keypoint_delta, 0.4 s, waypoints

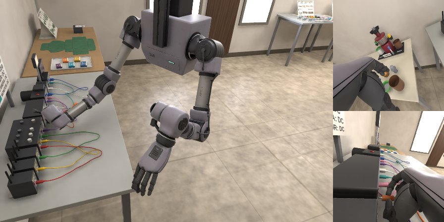R -643 865 1091, -45 88 16, 4 -15 99, 0, tips 14 35 108, 22 55 109, 5 45 63, -12 43 56, -28 40 50. L -22 635 514, 0 100 0, 63 0 78, 96, tips 15 12 123, 26 -106 124, 5 -106 125, -16 -106 122, -40 -102 103. Base. Camera 897, 4 57 82, 100 -6 0

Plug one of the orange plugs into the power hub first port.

R497500500t503508496i500493496m500500500r500500500l500500501 L500500500t500500500i500500500m500500500l500500500 B500500500
